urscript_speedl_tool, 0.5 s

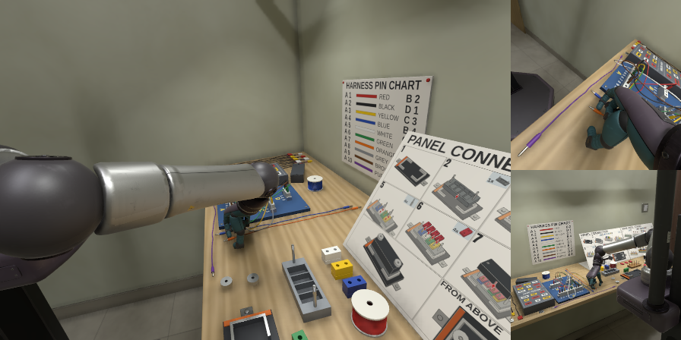R -110 403 536, -18 97 -14, -43 5 90, 22, tips 16 21 113, 16 73 113, 6 44 67, -10 41 60, -22 41 54. Base. Camera 405, -4 35 94, 99 12 0

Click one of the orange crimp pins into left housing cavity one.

speedl(in_tool([-0.004, 0.014, 0.004, -0.08, -0.01, -0.02]), a=5)
rq_move(254)
set_thumb([0.005, 0.028, -0.022])
set_index([0.005, -0.029, -0.022])
set_middle([0.000, 0.000, 0.000])
set_ring([-0.002, 0.001, -0.002])
set_little([0.000, 0.000, 0.000])
set_base([0.000, 0.000, 0.000])
